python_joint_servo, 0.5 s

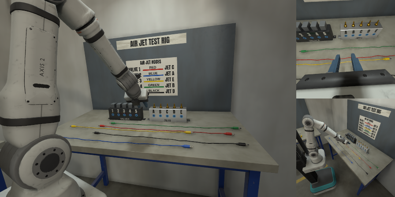R joints -1 6 133 -64 -11 50, 570 45 169, 71 18 -68, 29 -95 6, 32. Torso joints 430. Base. Camera -58 -398 370, 82 53 -21, 53 -85 -6
arm.servo_j([-0.017, 0.105, 2.314, -1.115, -0.185, 0.874])
arm.gripper.move(0.032)
torso.move(0.430)
base.move(0.000, 0.000, 0.000)

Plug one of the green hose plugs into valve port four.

arm.servo_j([-0.126, 0.345, 2.132, -1.470, -0.545, 0.878])
